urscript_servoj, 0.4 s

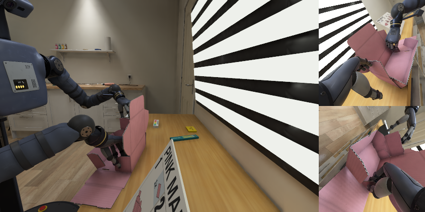R joints 26 33 -39 108 52 -62 -49, 511 -95 36, 42 -3 -91, 10 99 1, 0, tips 15 35 123, 21 47 124, 4 47 123, -13 47 122, -27 49 110. L joints 12 43 -15 120 66 -56 -17, 491 162 128, 24 -28 -93, -61 70 -37, 85, tips 15 3 125, 20 -98 126, 4 -97 126, -13 -96 122, -28 -96 107. Torso joints 656. Base. Camera 653 -605 376, 1 98 -22, 100 -1 2
servoj([0.4545, 0.5824, -0.6817, 1.8907, 0.9102, -1.0861, -0.8594]) # right
rq_move(255) # right
set_thumb([0.015, 0.035, 0.123]) # right
set_index([0.021, 0.047, 0.124]) # right
set_middle([0.004, 0.047, 0.123]) # right
set_ring([-0.013, 0.047, 0.122]) # right
set_little([-0.027, 0.049, 0.110]) # right
servoj([0.2166, 0.7548, -0.2669, 2.0959, 1.1445, -0.9727, -0.3017]) # left
rq_move(28) # left
set_thumb([0.015, 0.003, 0.125]) # left
set_index([0.020, -0.098, 0.126]) # left
set_middle([0.004, -0.097, 0.126]) # left
set_ring([-0.013, -0.096, 0.122]) # left
set_little([-0.028, -0.096, 0.107]) # left
set_torso([0.656])
set_base([0.000, 0.000, 0.0000])

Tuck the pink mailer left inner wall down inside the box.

servoj([0.4540, 0.5777, -0.6884, 1.8664, 0.9113, -1.0804, -0.8723]) # right
set_thumb([0.021, 0.073, 0.102]) # right
set_index([0.018, 0.025, 0.112]) # right
set_middle([0.005, 0.040, 0.119]) # right
set_ring([-0.012, 0.042, 0.119]) # right
set_little([-0.027, 0.049, 0.109]) # right
servoj([0.0920, 0.6762, -0.2700, 2.2445, 0.8200, -0.9735, -0.0629]) # left
rq_move(0) # left
set_thumb([0.015, 0.012, 0.123]) # left
set_index([0.021, -0.110, 0.122]) # left
set_middle([0.004, -0.106, 0.126]) # left
set_ring([-0.013, -0.106, 0.122]) # left
set_little([-0.028, -0.104, 0.102]) # left
set_base([0.000, 0.000, 0.0001])
